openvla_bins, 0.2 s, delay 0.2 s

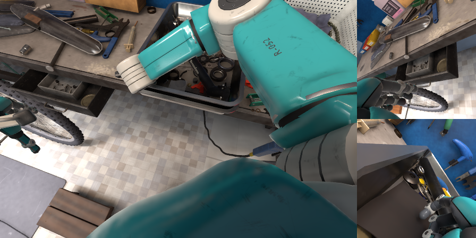R -61 -138 457, 8 21 98, 27 -95 18, 29, tips 10 4 72, 10 58 73, 4 29 49, -6 26 43, -14 26 40. L -242 16 248, 0 48 88, 49 77 -42, 63, tips 10 8 81, 14 -69 82, 3 -70 83, -8 -70 80, -19 -69 68. Camera 378, 0 -48 -88

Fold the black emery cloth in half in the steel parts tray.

128 128 126 128 127 128 91 128 129 128 128 127 128 127 128 128 128 128 128 128 128 127 128 128 128 128 128 128 255 128 128 128 128 128 128 128 128 128 128 128 128 128 128 128
